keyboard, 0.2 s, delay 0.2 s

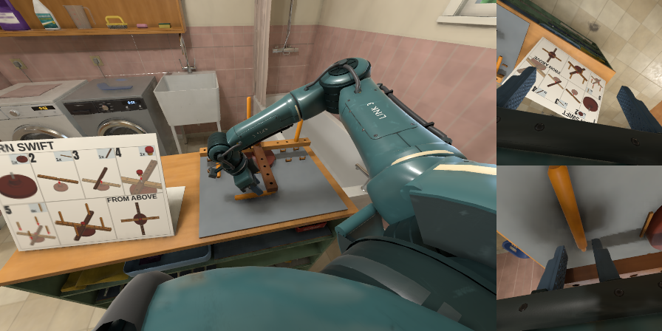R 31 434 356, 49 86 10, -20 0 98, 34. L -351 5 93, 0 100 0, -87 0 -49, 110. Base. Head -29 43. Camera 496, 0 69 73, 100 0 0

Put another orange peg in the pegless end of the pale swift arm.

R> f15
